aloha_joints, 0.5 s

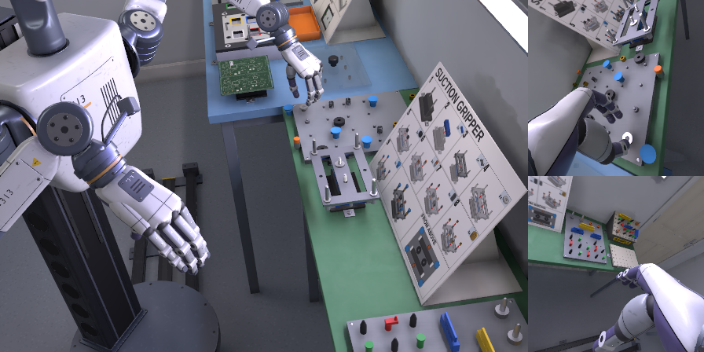R joints 89 63 -55 123 77 -99 54, 478 -262 1129, 0 0 -100, 100 0 0, 96, tips 15 -12 123, 21 106 124, 4 106 125, -13 107 122, -28 104 102. L joints 56 116 -84 118 110 -27 -29, 339 500 884, 0 0 -100, -95 30 0, 34, tips 15 -22 124, 24 -71 125, 6 -71 125, -10 -40 66, -21 -39 60. Torso joints 656. Base. Camera 934 -709 1754, -40 65 -64, 89 45 -10
[0.984, 2.023, -1.467, 2.066, 1.928, -0.471, -0.505, 0.36, 0.015, -0.022, 0.124, 0.024, -0.071, 0.125, 0.006, -0.071, 0.125, -0.010, -0.040, 0.066, -0.021, -0.039, 0.060, 1.550, 1.102, -0.954, 2.148, 1.335, -1.727, 0.936, 1.00, 0.015, -0.012, 0.123, 0.021, 0.106, 0.124, 0.004, 0.106, 0.125, -0.013, 0.107, 0.122, -0.028, 0.104, 0.102, 0.656, 0.000, 0.000, 0.000]

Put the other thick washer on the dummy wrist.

[1.052, 2.023, -1.546, 2.027, 2.024, -0.499, -0.675, 0.35, 0.015, -0.022, 0.124, 0.024, -0.071, 0.125, 0.006, -0.071, 0.125, -0.010, -0.040, 0.066, -0.021, -0.039, 0.060, 1.552, 1.101, -0.954, 2.147, 1.335, -1.729, 0.937, 1.00, 0.015, -0.012, 0.123, 0.021, 0.106, 0.124, 0.004, 0.106, 0.125, -0.013, 0.107, 0.122, -0.028, 0.104, 0.102, 0.656, 0.000, 0.000, 0.000]
